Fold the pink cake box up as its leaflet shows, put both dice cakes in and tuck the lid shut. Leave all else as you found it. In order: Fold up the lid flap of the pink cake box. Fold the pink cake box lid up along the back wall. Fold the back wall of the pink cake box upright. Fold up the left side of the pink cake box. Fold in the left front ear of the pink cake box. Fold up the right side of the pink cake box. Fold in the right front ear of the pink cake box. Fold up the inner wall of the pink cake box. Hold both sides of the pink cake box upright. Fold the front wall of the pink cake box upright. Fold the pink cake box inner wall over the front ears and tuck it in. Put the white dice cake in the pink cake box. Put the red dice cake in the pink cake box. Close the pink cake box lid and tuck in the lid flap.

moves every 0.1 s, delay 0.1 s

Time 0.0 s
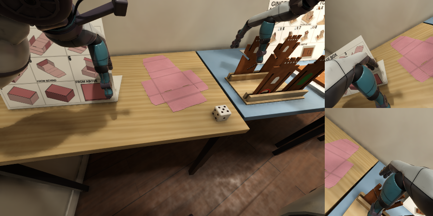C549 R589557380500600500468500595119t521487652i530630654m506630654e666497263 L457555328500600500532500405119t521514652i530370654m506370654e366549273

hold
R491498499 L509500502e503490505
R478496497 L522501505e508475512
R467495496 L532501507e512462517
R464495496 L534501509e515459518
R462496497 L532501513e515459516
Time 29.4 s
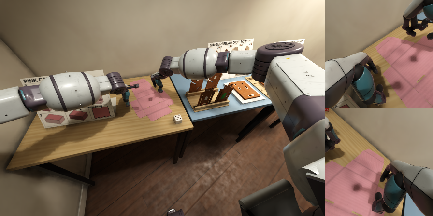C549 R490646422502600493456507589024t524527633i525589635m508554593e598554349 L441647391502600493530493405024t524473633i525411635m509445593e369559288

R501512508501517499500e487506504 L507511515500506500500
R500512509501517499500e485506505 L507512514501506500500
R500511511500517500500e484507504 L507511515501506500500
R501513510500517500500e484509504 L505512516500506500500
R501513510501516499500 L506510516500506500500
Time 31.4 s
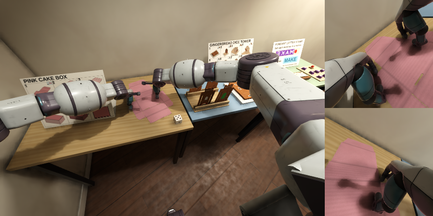C549 R488660421500600493495507600024t524527633i525589635m508554593e588563351 L443661394501600494516494401025t524473633i525410635m509445593e374566290

R494501485 L495501483
R494500485499499500500 L496501484500499500500
R494500486499498500500 L495501484
R494500487 L496500485499499500500
R494500488500499500500 L496500487499499500500i500501501
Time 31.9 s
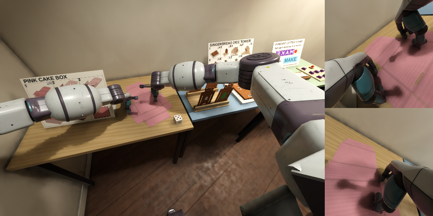C549 R485660414500600493493507600024t524527633i525589635m508554593e589563351 L441660386501600494517494402025t524473633i525410635m509445593e368566285

R496500491 L498500491
R498500495 L499501495
L500501498
hold
R501500504 L499501503
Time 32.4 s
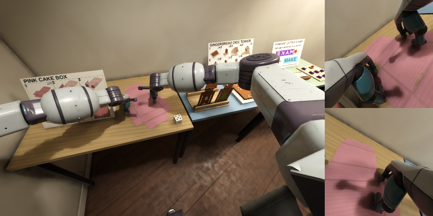C549 R484660410500600493493507599024t524527633i525589635m508554593e589564351 L440660382501600494518493402024t524473633i525411635m509445593e366566283

R501499507 L498500506
R500493508e497493502 L498494508i500499500e502494504
R499486506 L499486507i499498500e501489503
R499472504 L503471503e498483502
R501467501 L507465497e496482501
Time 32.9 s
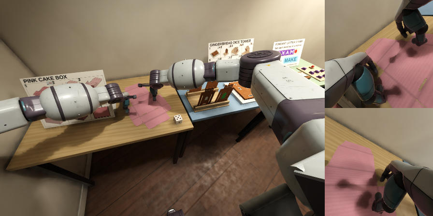C549 R484656413500600493492507599024t524527633i525589635m508554593e588562351 L440657385501600493518493402024t524473633i525411635m509445593e367564283

R501474500 L506474496500499500500e497487501
L503489498
L500500500
hold
hold
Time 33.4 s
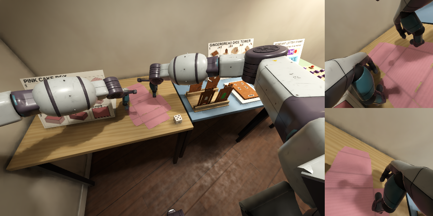C549 R484648413500600493493507599024t524527633i525589635m508554593e590557351 L441648384501600493519493402025t524473633i525410635m509445593e366559284

hold
hold
Lt500502504i500496506m500500505
Lt500513515i500484516m499496525
Lt501527519i501469518m497471550
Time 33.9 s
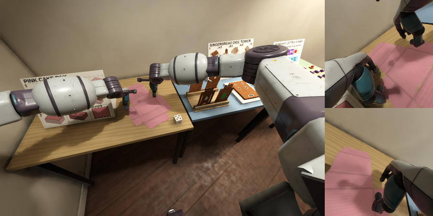C549 R484648414500600493493507599024t524527633i525589635m508554593e590557351 L441648384501600493519493402027t524474636i524408639m509446596e365559284

Lt500533514i503470511m497442553
Lt499528504i506478502m498431535
R500499500 Lt497515499m500451512
Lm501476501
Lt498503500
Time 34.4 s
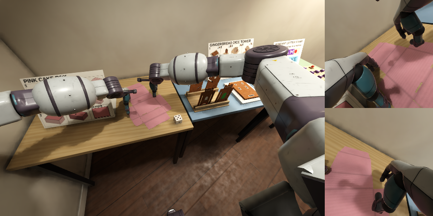C549 R484648414500600493493507599024t524527633i525589635m508554593e590557351 L441648384501600493519493402116t523511652i529371654m505378655e366559284

Lm500497500
hold
R494499502500497500500 L500500499502499499500t500490502i500507501m500504500
R482498507500493500500 L501498497506497497500t500488502i500510501m500508500
R472496511500489500500 L501498496509496496500t500489501i500512501m500511500
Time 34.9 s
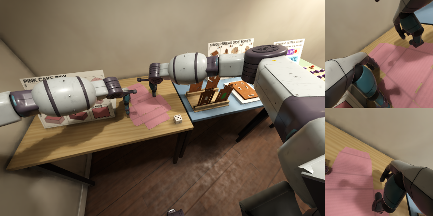C549 R483648414500600493490507599024t524527633i525589635m508554593e589557351 L441648384502600495520495402115t522509653i530375654m506372654e365559283

R468496512501488500500 L501498496510495496500t500491500i500510500m500511500
R470496514501488500500e477497506 L502498496510495495500t500491500i500510500m500511500
R472498514501488500500e477497505 L503497496510495495500t500490500i500511500m500511500
R472497514501488501500e476498505 L503497495510495496500t500489500i500511500m500511500
R471498513501488501500 L503497495510495496500t500490500i500511500m500511500
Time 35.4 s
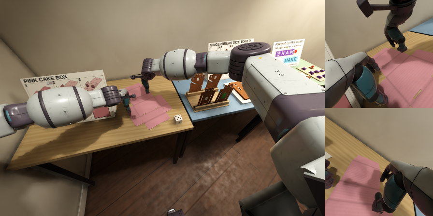C549 R468646421502600494469506595024t524527633i525589635m508554593e578556355 L443646383510599513528510405082t522493654i530392655m506390654e361565277

R470498513501488501500 L502498495510495496500t500491500i500511500m500511500
R470496514501488501500 L501498496510495495500t500491500i500511500m500511500
R471498516500490500500 L502499496510495495500t500491500i500511500m500511500
R473500519500491500500 L502499496510495496500t500491500i500511500m500511500
R474504522501493501500 L504499496510495496500t500491500i500511500m500511500e499516491
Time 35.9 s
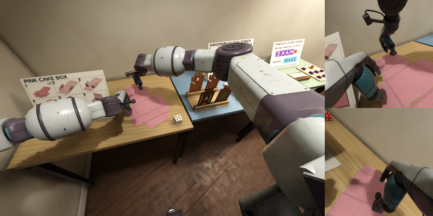C549 R453645428503600494451506587024t524527633i525589635m508554593e564557357 L444645382515594531538523410051t522479654i530409655m506407655e358573270

R477507525501496501500e465507500 L503500496510494495500t500490500i500511500m500512500
R479509526501498501500 L503501496510494495500t500489500i500506500m500512500
R481510527 L503502496510495496500t500489500i500506500m500505500
R482512527 L502509496509496497500t500495500i500504500m500505500
R482512528 L502520497506497497500t500495500
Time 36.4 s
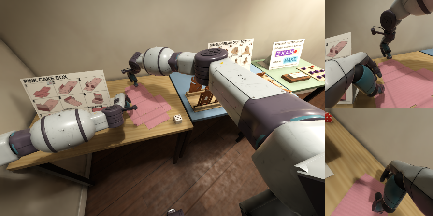C549 R441649441502600495446506584024t524527633i525589635m508554593e546562356 L446644380518586548548535419022t522464654i530422655m506422655e359582265

R486509523 L501522499504498498500t500498499i500502499m500502499e506518496
R493505512 L500514500t500493498i500504499m500502499
R499501504 Lt500498500i500500499m500501500
Li500499500m500500501
hold
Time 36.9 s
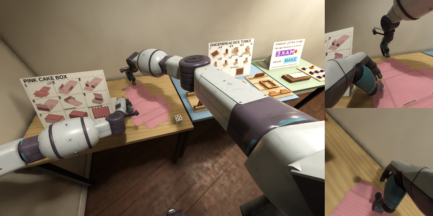C549 R437652448502600495446505584024t524527633i525589635m508554593e531567353 L446650380519583552551537422013t522459653i530426654m506425654e360588262

hold
hold
R499501501 L499501501
R499501501 L499501502
hold
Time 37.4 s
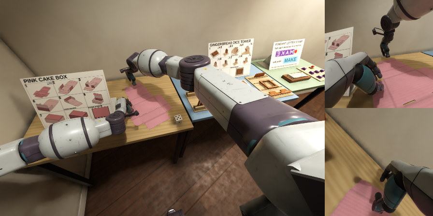C549 R437652448502600496446505584024t524527633i525589635m508554593e531567353 L446651380519583552551537422015t522460654i530425654m506424655e360588262

hold
R500501501 L500501500
R500504501 L498505501
R500508501500501500500 L497509501500501500500
R500512500 L498510500
R500513500 L499509500
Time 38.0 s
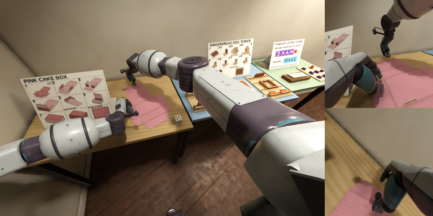C549 R437653449502600496446505584024t524527633i525589635m508554593e529568352 L445652380519583552551537422015t522460654i530425654m506424655e360589262

R500514500501500500500 L500507500
R500514500 L500508500t499501500
R500512501501500501500 L500508501t498503500
R500507502 Lt497505501
R501504502
